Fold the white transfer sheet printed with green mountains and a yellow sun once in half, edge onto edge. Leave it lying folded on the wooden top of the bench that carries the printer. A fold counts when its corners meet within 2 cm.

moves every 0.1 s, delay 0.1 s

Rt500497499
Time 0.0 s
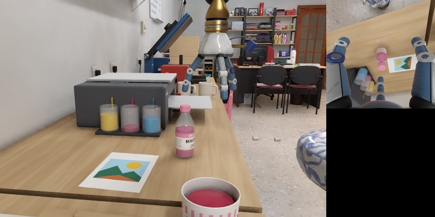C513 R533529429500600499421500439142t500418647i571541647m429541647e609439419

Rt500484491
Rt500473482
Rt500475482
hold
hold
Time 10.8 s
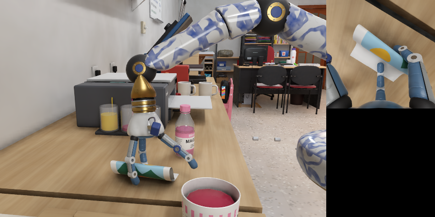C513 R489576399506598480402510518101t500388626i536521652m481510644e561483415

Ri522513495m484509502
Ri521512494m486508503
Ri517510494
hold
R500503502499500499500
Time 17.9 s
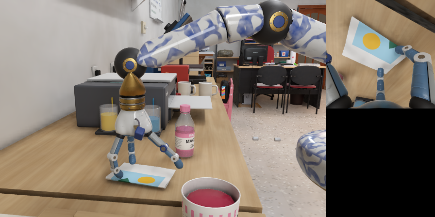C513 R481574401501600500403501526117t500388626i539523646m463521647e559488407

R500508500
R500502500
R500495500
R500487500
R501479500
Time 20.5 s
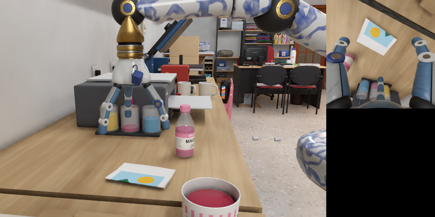C513 R480544401500600500403500526142t500418647i571541646m429541647e562481408

done
